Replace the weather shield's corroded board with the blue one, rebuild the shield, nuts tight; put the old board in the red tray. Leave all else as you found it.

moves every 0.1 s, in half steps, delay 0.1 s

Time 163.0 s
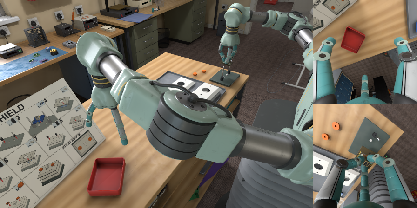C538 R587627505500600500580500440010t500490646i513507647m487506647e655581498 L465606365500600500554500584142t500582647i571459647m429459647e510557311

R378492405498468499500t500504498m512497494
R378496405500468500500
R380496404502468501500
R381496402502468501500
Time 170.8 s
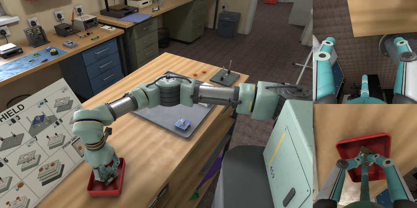C538 R450655353500600500577500436010t500491646i513507647m488507647e509597394 L434606260500600500522500598142t500582647i571459647m429459647e495557225

hold
hold
Rt500503499
hold
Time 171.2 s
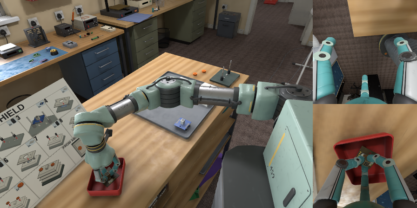C538 R450656353500600500577500436010t500490646i513507647m488507647e509598393 L434606260500600500522500598142t500582647i571459647m429459647e495557225

Rt500502499i488497495m512497495
R503498501501498502500t500501499i496499498m504499498
Rt500499500i501500500m499500500
R503496501t500498500i502501500m498501500
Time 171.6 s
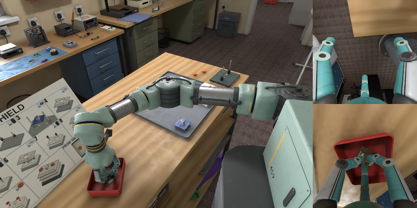C538 R450656353500600500577500436011t500490646i514507647m487507647e509598393 L434606260500600500522500598142t500582647i571459647m429459647e495557225

R504490503t500497500i502502500m498502500
R504472503t500496500i503503500m497503500
R505450504t500487500i509506499m491506499
R511430508t500488500i507504499m493504499
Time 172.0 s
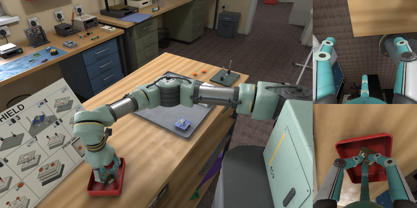C538 R450653353500600500577500437018t500486646i517509647m484509647e509597394 L434606260500600500522500598142t500582647i571459647m429459647e495557225

R523424517i505503500
R554442543t500496500m498501500
R587468573
R615492594499498498500
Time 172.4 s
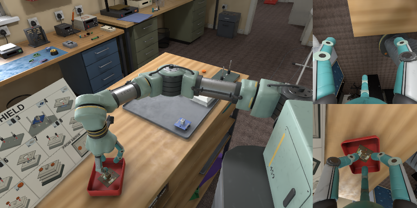C538 R455642357499600501577501437035t500475646i523513647m478513646e511589398 L434606260500600500522500598142t500582647i571459647m429459647e495556225

R625500600 L505496504
R627502601499496498500
R626500599
R625498600
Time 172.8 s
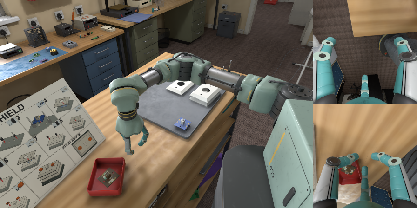C538 R479642377499600500579501438036t500474646i523513647m478513646e529591427 L434606261500600500522500598142t500582647i571459647m429459647e495557225

R625498600499498498500
R621498602
R619500603499496498500
R618500599
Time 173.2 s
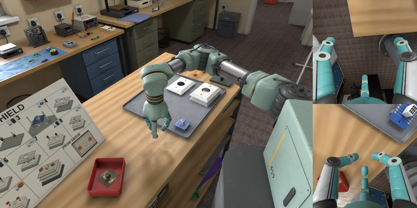C538 R498642393499600500579501439036t500474646i523513647m478513646e545591441 L434606261500600500522500598142t500582647i571459647m429459647e495557225

R614498592
R600498579502498499500
R582498564
R557500544
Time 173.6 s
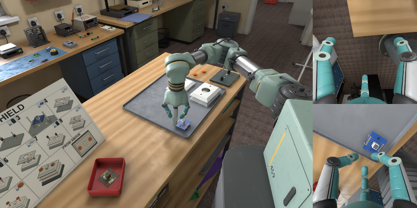C538 R518642411499600500580501440036t500474646i523513647m478513646e574591453 L435606261500600500522500598142t500582647i571459647m429459647e495557225

R535500526
R518498511
hold
hold
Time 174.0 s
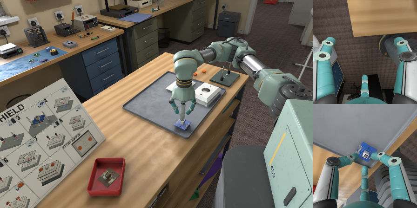C538 R523642415499600500580501440036t500474646i523513647m478513646e580591455 L434606261500600500522500598142t500582647i571459647m429459647e495557225

hold
hold
hold
R500498496
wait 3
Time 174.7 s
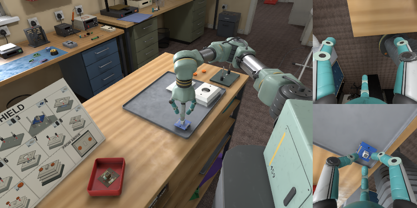C538 R522642414500600500580500440036t500474646i523513647m478513646e580591455 L434606261500600500522500598142t500582647i571459647m429459647e495557225

hold
R502514499500498500500
R503530501
R504540500
R502536499
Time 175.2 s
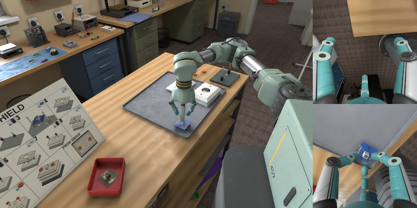C538 R522645414500600500581500441036t500474646i523513647m478513646e580592455 L434606261500600500522500598142t500582647i571459647m429459647e495557225

R502528499
R502518499
R502512499
R502508499
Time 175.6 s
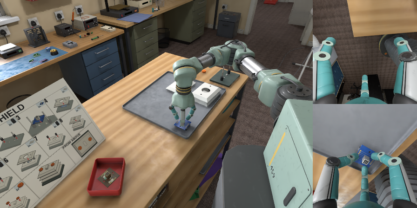C538 R522651414500600500581500441036t500474646i523513647m478513646e581595455 L434606261500600500522500598142t500582647i571459647m429459647e495557225

hold
R502502499
hold
hold
